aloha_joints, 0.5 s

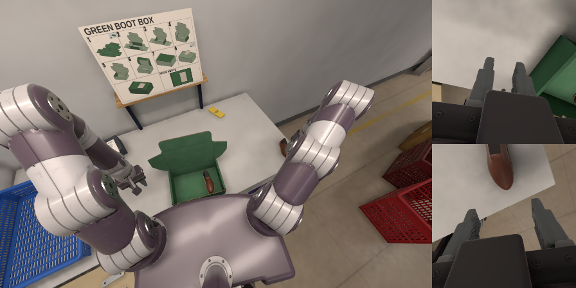R joints 49 54 -1 98 0 29 -45, 351 -516 110, 0 0 -100, -6 -100 0, 72. L joints 20 26 13 137 1 4 0, 296 271 147, 0 0 -100, 35 -94 0, 28. Torso joints 772. Base. Head -11 57. Camera 10 -15 835, 53 -11 -84, -20 -98 0
[0.341, 0.456, 0.232, 2.388, 0.014, 0.068, 0.003, 0.30, 0.847, 0.946, -0.016, 1.712, 0.008, 0.501, -0.792, 0.77, 0.772, 0.000, 0.000, 0.000, -0.199, 0.999]

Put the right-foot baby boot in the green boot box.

[0.342, 0.455, 0.232, 2.389, 0.014, 0.067, 0.002, 0.30, 0.770, 1.164, -0.042, 1.450, 0.013, 0.569, -0.735, 0.77, 0.772, 0.000, 0.000, 0.000, -0.200, 0.999]
